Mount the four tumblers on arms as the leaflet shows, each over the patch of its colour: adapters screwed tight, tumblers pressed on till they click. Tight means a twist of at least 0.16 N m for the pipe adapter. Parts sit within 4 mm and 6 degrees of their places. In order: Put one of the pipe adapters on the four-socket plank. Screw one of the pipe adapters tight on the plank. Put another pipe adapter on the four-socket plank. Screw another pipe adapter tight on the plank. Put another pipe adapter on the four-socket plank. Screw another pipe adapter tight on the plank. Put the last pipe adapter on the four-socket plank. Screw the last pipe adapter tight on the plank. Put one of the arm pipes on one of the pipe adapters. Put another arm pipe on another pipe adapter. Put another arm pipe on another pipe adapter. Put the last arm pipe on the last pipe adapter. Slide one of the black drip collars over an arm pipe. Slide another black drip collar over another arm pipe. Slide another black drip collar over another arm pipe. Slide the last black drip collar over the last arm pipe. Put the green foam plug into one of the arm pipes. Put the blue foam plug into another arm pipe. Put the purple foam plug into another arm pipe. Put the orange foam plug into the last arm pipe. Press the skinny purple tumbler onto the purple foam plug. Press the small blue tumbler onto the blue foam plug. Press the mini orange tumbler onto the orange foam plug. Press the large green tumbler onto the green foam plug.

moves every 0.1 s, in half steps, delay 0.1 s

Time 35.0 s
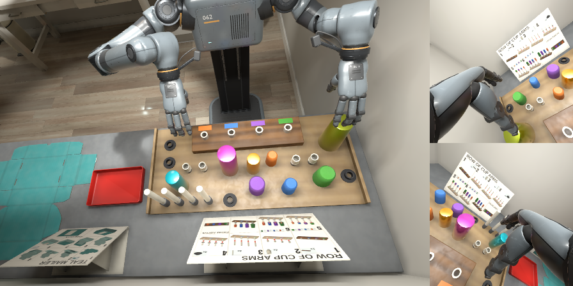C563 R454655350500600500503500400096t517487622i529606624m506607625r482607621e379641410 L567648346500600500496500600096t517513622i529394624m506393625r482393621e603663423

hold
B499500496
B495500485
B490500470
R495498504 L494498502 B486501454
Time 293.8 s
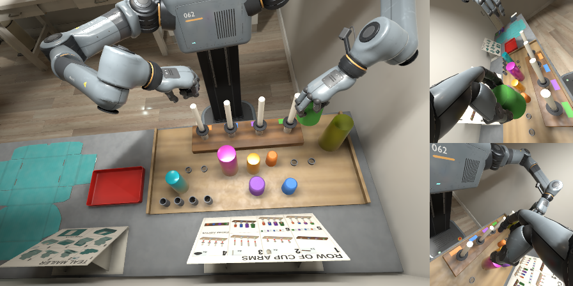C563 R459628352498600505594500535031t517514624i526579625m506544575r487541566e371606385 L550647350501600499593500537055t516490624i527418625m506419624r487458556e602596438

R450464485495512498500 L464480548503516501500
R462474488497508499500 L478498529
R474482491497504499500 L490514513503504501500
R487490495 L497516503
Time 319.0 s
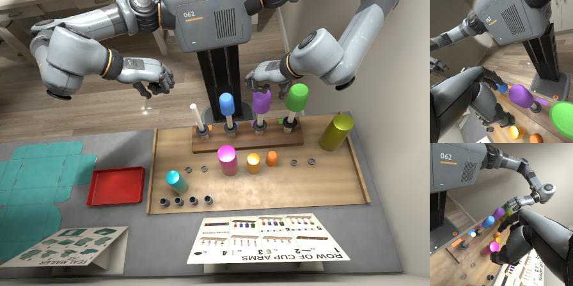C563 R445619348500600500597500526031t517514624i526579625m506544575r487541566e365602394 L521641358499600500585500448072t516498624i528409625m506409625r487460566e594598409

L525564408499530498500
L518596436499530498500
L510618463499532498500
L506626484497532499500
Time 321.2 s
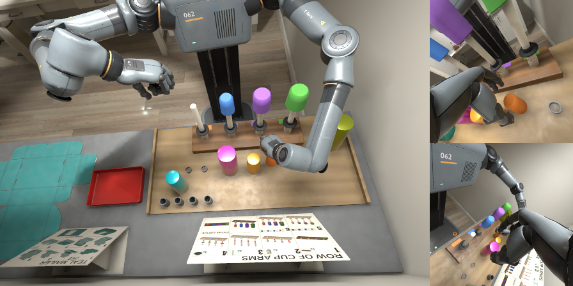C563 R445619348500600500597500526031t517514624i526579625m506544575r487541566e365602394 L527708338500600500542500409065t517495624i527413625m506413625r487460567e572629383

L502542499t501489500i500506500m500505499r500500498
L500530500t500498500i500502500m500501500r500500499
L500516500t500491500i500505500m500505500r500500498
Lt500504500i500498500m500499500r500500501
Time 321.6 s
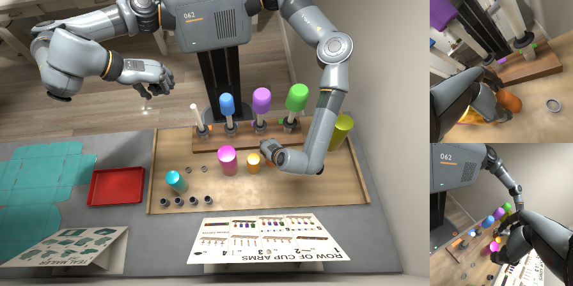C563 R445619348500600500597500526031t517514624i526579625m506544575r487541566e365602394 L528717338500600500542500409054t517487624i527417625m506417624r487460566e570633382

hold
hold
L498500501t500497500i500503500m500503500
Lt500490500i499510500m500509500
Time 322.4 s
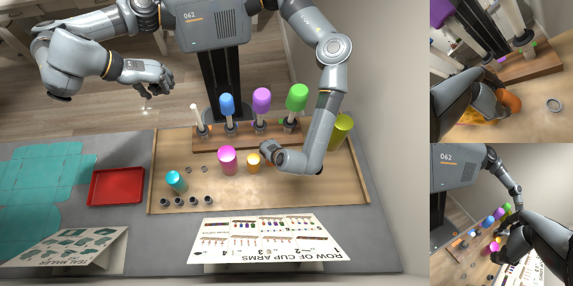C563 R445619348500600500597500526031t517514624i526579625m506544575r487541566e365602394 L527718338500600500542500409037t517481624i526427625m506428624r487460566e569633382

Lt502483496i500506498m500504498r500500498
Lt503471491i499511496m500509495r500500497
Lt503469490i499515496m500512495r500500497
Lt503469490i498519495m500516495r500500497
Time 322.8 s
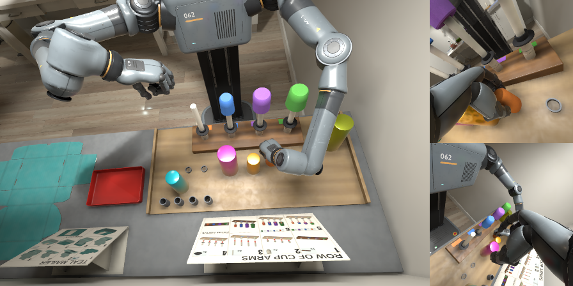C563 R445619348500600500597500526031t517514624i526579625m506544575r487541566e365602394 L527718338500600500542500409034t517479623i526427625m506428624r487460565e569633382

R496500502500502500500 L500496500r500500497
R480500498500508500500 L500480500r500500497
R457500497500514500500 L500456500t504470490r500500497
R433500496500524500500 L498430501500494500500t504476494i499515497m500512496
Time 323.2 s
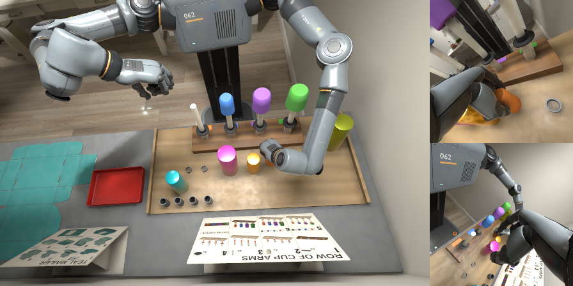C563 R444619348500600500597500523031t517514624i526579625m506544575r487541566e364602395 L527716338500600500542500409033t516478623i526427625m506429624r487460561e570632382

R413498494500534500500 L499408503500488500500t503479494i499514497m500511496r500499497
R396498493500544500500 L499392503500484500500t503477494
R389500491500550500500 L501380502501480502500t503473492i499516496m500513495
R392500492500550500500 L501374502503478501500t504470491i499517496m500514495r500499499
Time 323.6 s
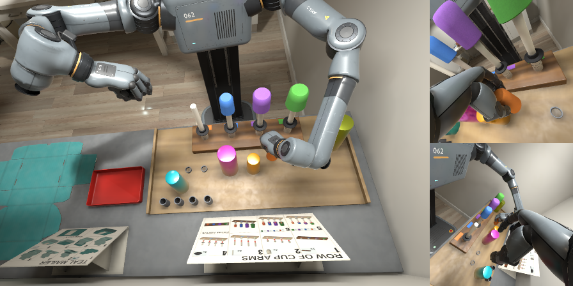C563 R426619346501600500600499499031t517514624i526579625m506544575r487541566e357599412 L527698338501600499549499413034t517479623i526428625m506429624r487459557e576623385

R401500493501546502500 L501376502503476501500t504469490i499518495
R414500492501538502500 L500372500501474502500r500499499
R431500493500526500500 L500376500500474500500e519446522
R449500494500518500500 L494376502502472499500e513448520
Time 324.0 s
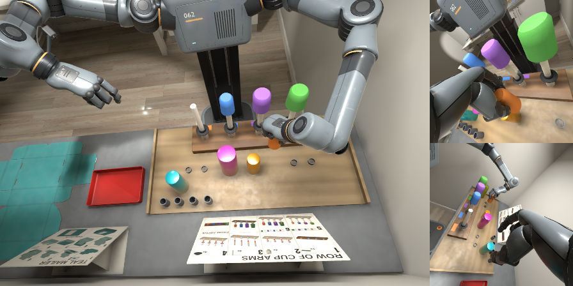C563 R404619345500600500594500466031t517514624i526579625m506544575r487541566e356592430 L527671338500600499563500423033t517479623i526428625m506429624r486458556e582612390

R466500497501512502500 L483380505503472501500e508452518
R482500499 L458392514501472502500
L432406523501472502500
L408430534503470501500
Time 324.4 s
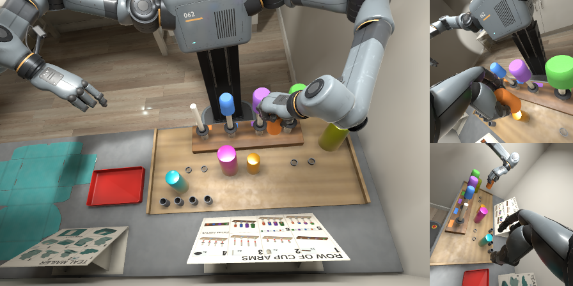C563 R396619344500600500590500457031t517514624i526579625m506544575r487541566e357590434 L523645339500600500578500437033t517479623i526428625m506429624r486457556e584601394

L394456537501472502500
L386476539501472502500
L380490541501472502500
R500500500 L380498541501472502500
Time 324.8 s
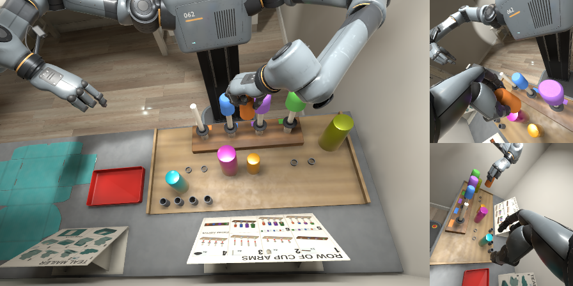C563 R396619344500600500590501457031t517514624i526579625m506544575r487541566e357590434 L501634347500600500590500456033t517479623i526428625m506429624r486457556e582596393

L380500539499474503500
L380502539499474503500e454472474
L380504541500476500500
L389506540501478502500
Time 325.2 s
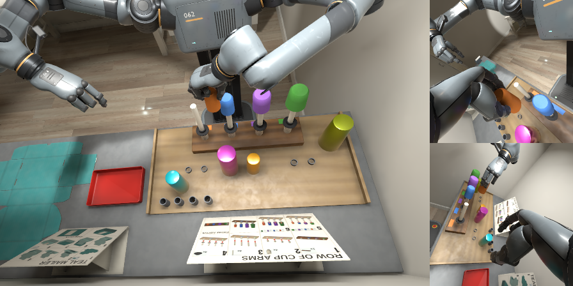C563 R396619344500600500590501457031t517514624i526579625m506544575r487541566e357590434 L476634355500600500597500474033t517479623i526428625m506429624r486457556e573592388

L400514535499482503500
L428530525499486503500
L454546515498490501500
L480546504498494501500
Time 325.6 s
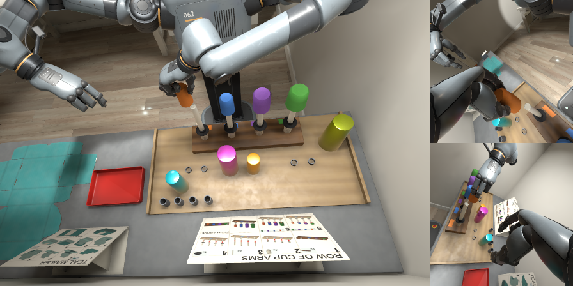C563 R396619344500600500590500457031t517514624i526579625m506544575r487541566e357589434 L455637363501600501599499488033t517479623i526428625m506429624r486457556e562587383

L496536500
L500520500
hold
hold
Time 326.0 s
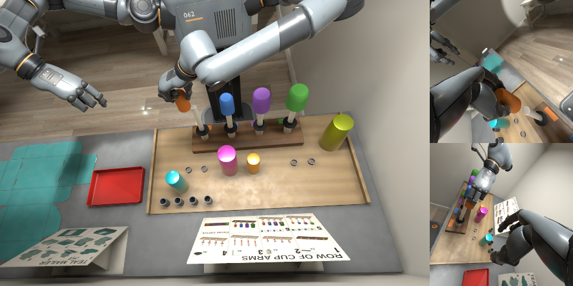C563 R396619344500600500590501457031t517514624i526579625m506544575r487541566e357589434 L452644363500600500600500491033t517479623i526428625m506429624r486457556e560588381

L500500500
hold
L509500505501498502500
L517500510
L522502515499500503500
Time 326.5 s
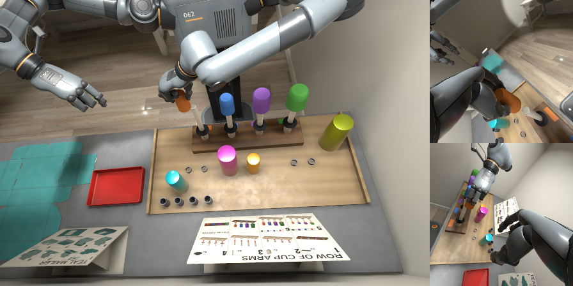C563 R396619344500600500590500457031t517514624i526579625m506544575r487541566e357589434 L453644364500600500600500491033t517479623i526428625m506429624r486457556e561588382

L524506516
L521510513
L515512509
L509512505500500500500
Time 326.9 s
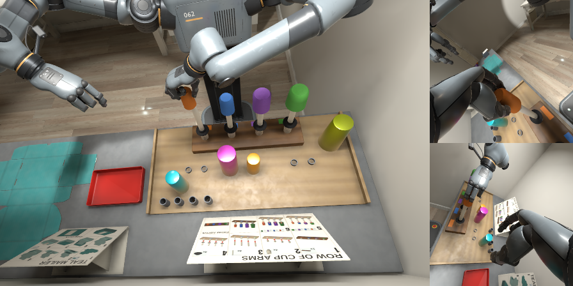C563 R396619344500600500590500457031t517514624i526579625m506544575r487541566e357589434 L457645367499600500600501491033t517479623i526428625m506429624r486457556e566589384

L505514502
L503516501
L500518500
L500526500
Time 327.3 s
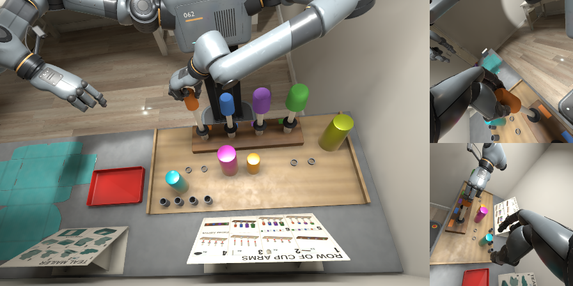C563 R396619344500600500590500457031t517514624i526579625m506544575r487541566e357589434 L459648367499600500600501491033t517479623i526428625m506429624r486457556e567590384

L500532500
L500536500
L500538500
L500534500
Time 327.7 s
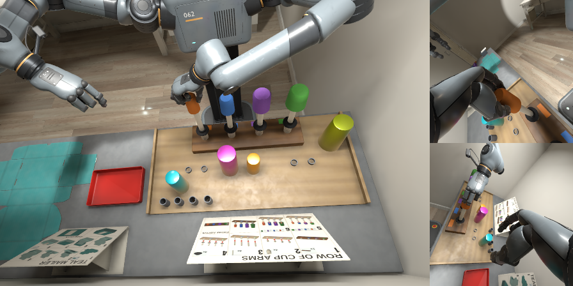C563 R396619344500600500590500457031t517514624i526579625m506544575r487541566e357589434 L458655368499600500600501491033t517479623i526428625m506429624r486457556e567592383

L500526500
L500516500
L500510500
hold
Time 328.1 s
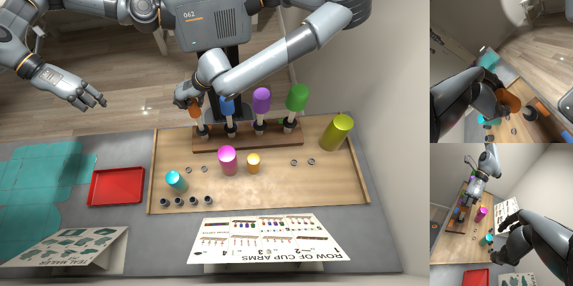C563 R396619344500600500590500457031t517514624i526579625m506544575r487541566e357589434 L458661367499600500600501491033t517479623i526428625m506429624r486457556e566595382

hold
hold
Lt504476494i499513497m500511496
L502502499t501492499i500505499m500504499
Lt500501500i500499500m500499500
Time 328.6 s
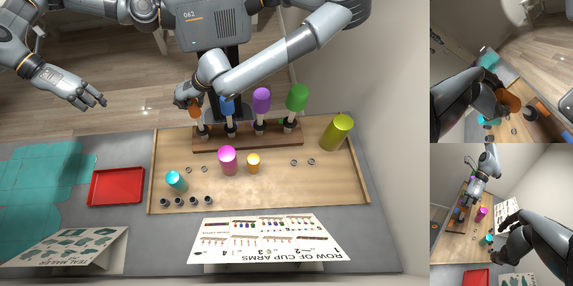C563 R396619344500600500590500457031t517514624i526579625m506544575r487541566e357589434 L458661368498600500600502491033t517479623i526428625m506429624r486457556e566595382

Li500499500
Lt500501500i500498500m500498500
L501498502t500502500i500498500m500498500
L501482502t500506500i501495500m500494500r500501502
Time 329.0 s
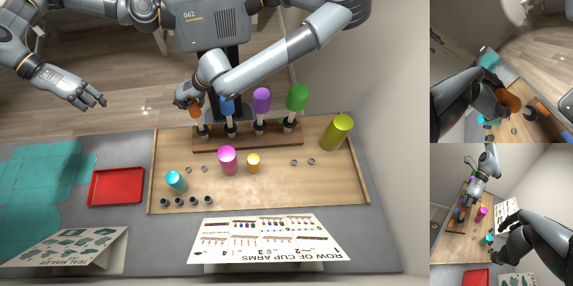C563 R396619344500600500590500457031t517514624i526579625m506544575r487541566e357589434 L458661367498600500600502491038t517481624i526426625m506427624r486457556e566595382

L500462500t500510500i501490500m500489500r500501505
L504440494500504500500t500513500i501486500m500485500r500502506
L514430483500510500500t500515500i502484500m500484500r500502506
L536450452500518500500t500515500i501488500m500484500r500501505
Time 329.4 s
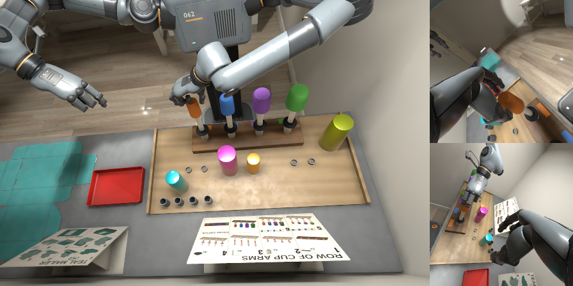C563 R396619344500600500590500457031t517514624i526579625m506544575r487541566e357589434 L459653367499600500599501490059t517491624i527415625m506416624r487459561e567592383

L553478422500526500500i501491500m500490500r500500504
L566496406500530500500
L567506403499534498500
L562522407499536498500
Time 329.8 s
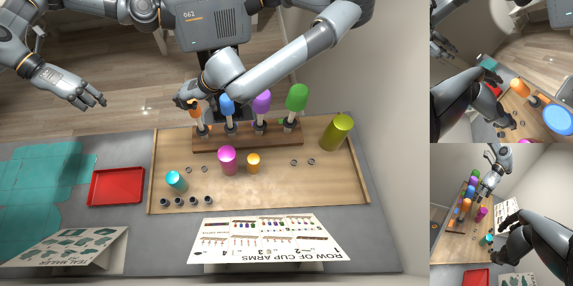C563 R396619344500600500590500457031t517514624i526579625m506544575r487541566e357589434 L469646353498600500596502473088t517506624i528401625m506401625r487460566e569597383

L557540416499536498500
L545568433498536496500
L532590449498536496500
L520598470498532496500
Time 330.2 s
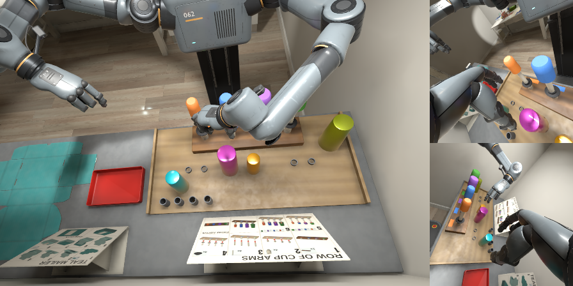C563 R396619344500600500590500457031t517514624i526579625m506544575r487541566e357589434 L481655335498600500586502448088t517506624i528401625m506401625r487460566e564606378

L509592485499524498500
L503580497499518498500
L500564500499514498500
L500546500497508499500
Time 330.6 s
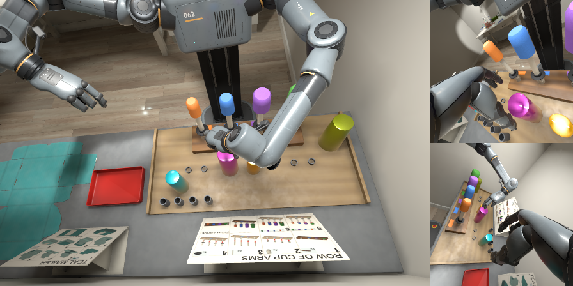C563 R396619344500600500590501457031t517514624i526579625m506544575r487541566e357589434 L484674331499600501574501433088t517506624i528401625m506401625r487460566e557616375

L501534502497504499500
R500500500 L500516500
hold
hold
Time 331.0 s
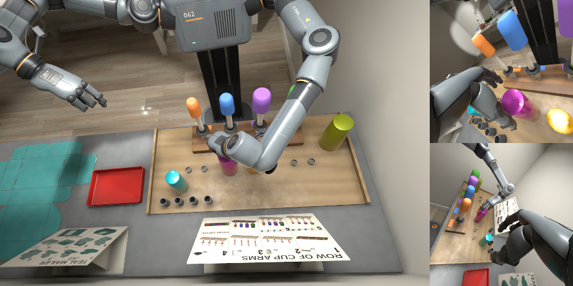C563 R396619344500600500590500457031t517514624i526579625m506544575r487541566e357589434 L484682331500600500571500429088t517506624i528401625m506401625r487460566e555619374

hold
L501512506
L500528509
L500542509502500499500
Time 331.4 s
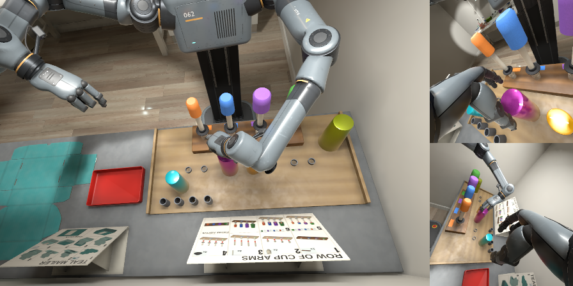C563 R396619344500600500590500457031t517514624i526579625m506544575r487541566e357589434 L484683332500600500571500429088t517506624i528401625m506401625r487460566e555620374

L500546504
L499546503
L499540503
L500530500
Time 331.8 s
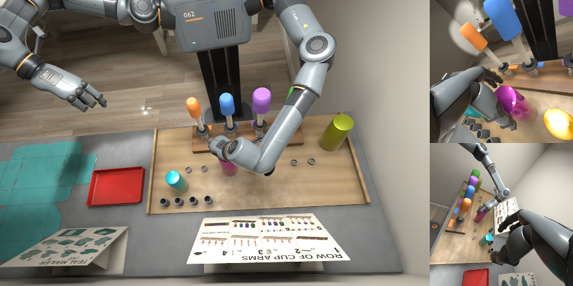C563 R396619344500600500590500457031t517514624i526579625m506544575r487541566e357589434 L483693333500600501571500429088t517506624i528401625m506401625r487460566e554624374

L502520499
L500510500
hold
hold
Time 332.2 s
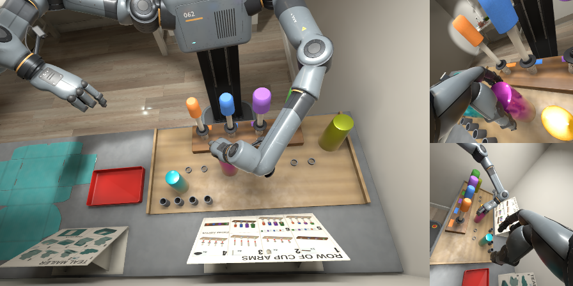C563 R396619344500600500590501457031t517514624i526579625m506544575r487541566e357589434 L484697333500600500571500429088t517506624i528401625m506401625r487460566e554627374

hold
L500500500t500495500i500505500m500506500
L500502500t500489500i499510500m500511500
Lt500489500i499510500m500512500
Lt500490500i499510500m500512500
Lt500504500i499510500m500512500
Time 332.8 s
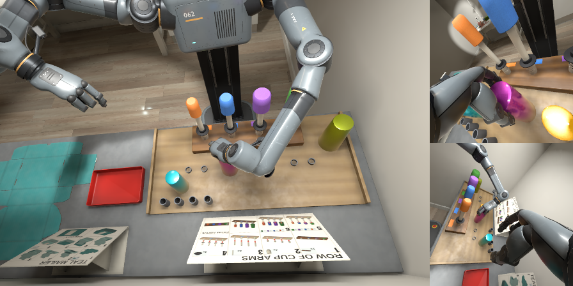C563 R396619344500600500590500457031t517514624i526579625m506544575r487541566e357589434 L483697333500600500571500429070t517497624i528410625m506411625r487460566e553627374

Lt501500500i500498500m500499500
Lt501485500i500501500m500502499r500500499
L500500500t501470498i500506500m500506499r500500497
Lt501466495i499515499m500514497
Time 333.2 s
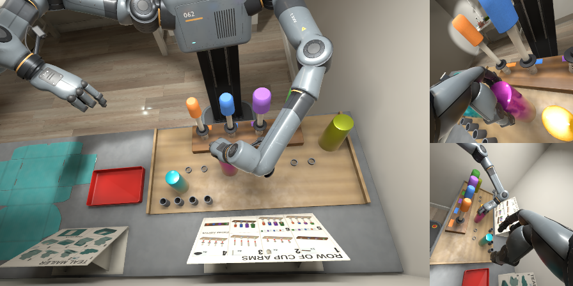C563 R396619344500600500590500457031t517514624i526579625m506544575r487541566e357589434 L483697333500600500571500429066t517496624i527413625m506415625r487460566e553627374

Lt502469496m500515497r500500497
R502502499t499497500i500503500 L500496500t503469495i499518498m500517496r500500497
R508516492500496500500t500491500i501508500 L500480500i499517499m500517497r500500497
R520534485500492500500t500488500i501511500 L500458500t503468495r500500497
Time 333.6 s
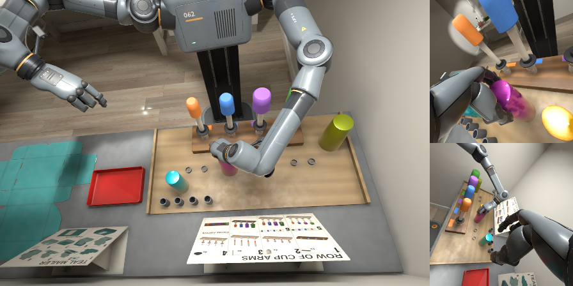C563 R396619344500600500590500457032t517513624i527580625m506544575r487541566e357589434 L483697333500600500571500429062t516493624i527413625m506414624r487460562e553627374

R528552475500488500500 L498434501500496500500r500500497
R538568468498484501500 L498414501500492500500
R544580461498478501500 L500394500500488500500
R550588459499472498500 L501382502500486500500t504468495r500499499e524438509
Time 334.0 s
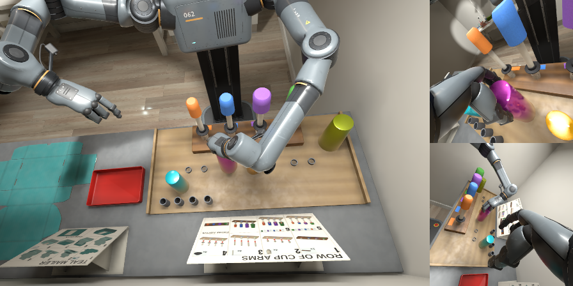C563 R402630339499600500594501465049t517502624i528590625m506544575r487541566e356593426 L483684332500600500573500431062t516493624i527413625m506415624r487460558e556621374

R553594455499470498500e503554418 L501378502501484502500e518436512
R553594455498468501500 L501378502503482501500
R553592455498468501500 L501376502502482499500r500499499
R551596458498468501500 L502380504500480500500
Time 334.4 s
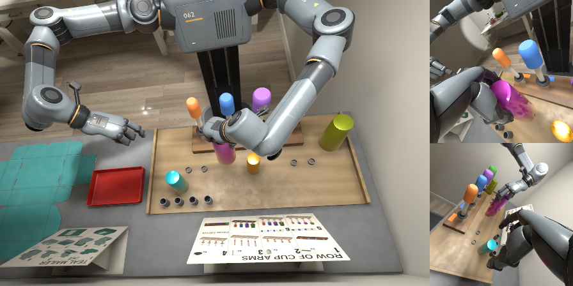C563 R413649329500600500599500487050t517501624i528591625m506544575r487541566e357605409 L483659332500600500580500441062t517493624i527413625m506415624r487459558e561607377

R553594455497468499500 L499376503500480500500
R551590456497470499500 L501378502501480502500
R548586460498474501500 L505376507501478502500
R543578464498478501500 L516382517500478500500
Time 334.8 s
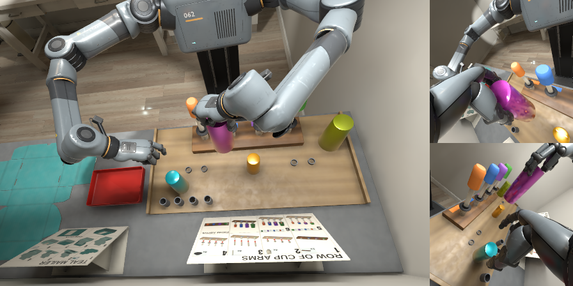C563 R424670320500600500599500511050t517501624i528591625m506544575r487541566e365618392 L483633333500600500588500453062t517493624i527413625m506415624r487458557e562596380

R537564471498484501500 L533394536500480500500
R529552476498488501500 L550408555500480500500
R518538486 L566434572500480500500
R509528496498498501500 L577462582502480499500
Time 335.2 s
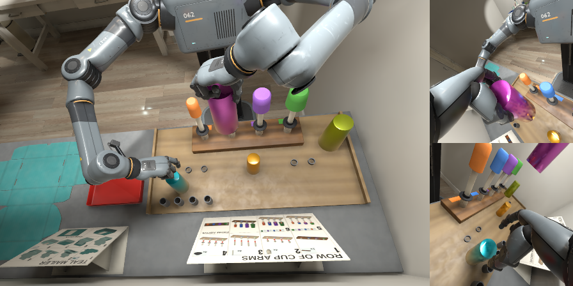C563 R432685313500600500597500524050t517501624i528591625m506544575r487541566e375627381 L490610339500600499595500468062t517493624i527413625m506415624r487458557e570587387

R503516501 L582482589503480501500
R500504500 L582496589502482499500e581502602
L576506580502486499500e569506603
L565514570502488499500
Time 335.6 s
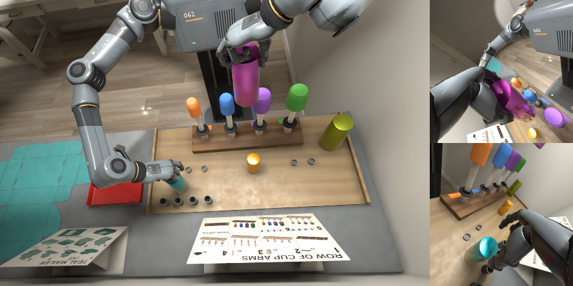C563 R433689312500600500597500525050t517501624i528591625m506544575r487541566e376629380 L507605357500600499598500483062t517493624i527413625m506415624r487458557e588586407

L548532549502490499500
L530546528502494499500
L514546511502496499500
L503534503
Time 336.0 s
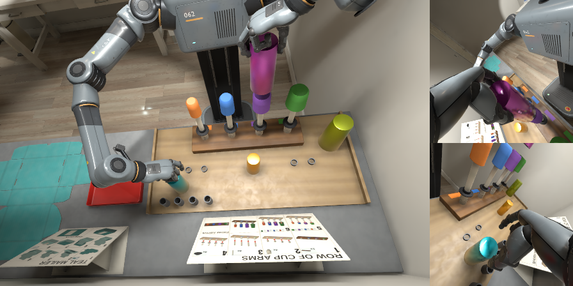C563 R433689312500600500597500525050t517501624i528591625m506544575r487541566e376629380 L517611369500600500599500490062t517493624i527413625m506415624r487458557e597589424

L500516500
hold
hold
L498510501
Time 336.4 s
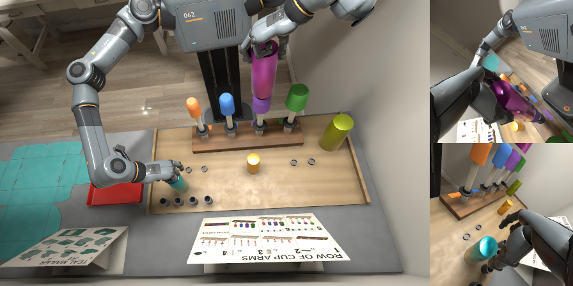C563 R433689312500600500597500525050t517501624i528591625m506544575r487541566e376629380 L518616369500600500600500491062t517493624i527413625m506415624r487458557e598590425

L497522497
L498530496
L499530498
L500536500
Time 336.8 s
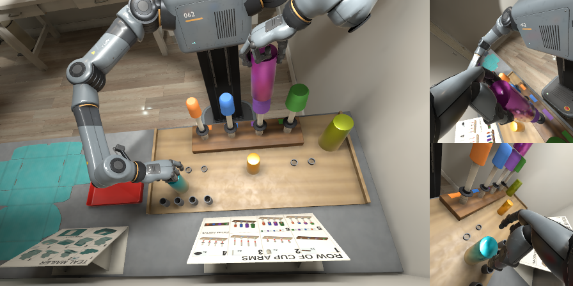C563 R433689312500600500597500525050t517501624i528591625m506544575r487541566e376629380 L517620369500600500600500491062t517493624i527413625m506415624r487458557e598591425

L501540502
L501552502
L500564500
L500572500
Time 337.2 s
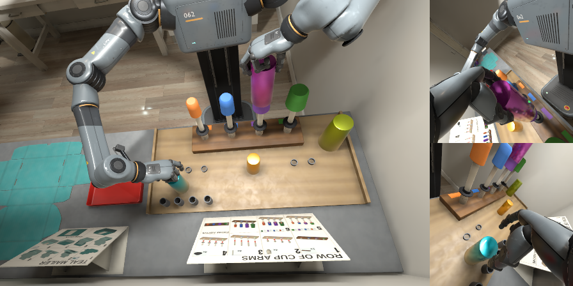C563 R433689312500600500597500525050t517501624i528591625m506544575r487541566e376629380 L517629369500600500600500491062t517493624i527413625m506415624r487458557e599593426

L500574500
L500576500
L500574500
L500566500e499506494
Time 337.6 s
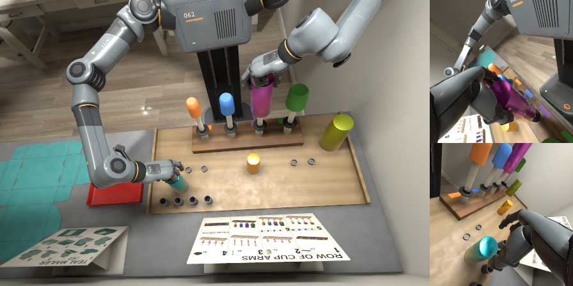C563 R433689312500600500597500525050t517501624i528591625m506544575r487541566e376629380 L517645369500600500600500491062t517493624i527413625m506415624r487458557e600596426

L500556500e499506494
L500542500
L501534502
L500522500
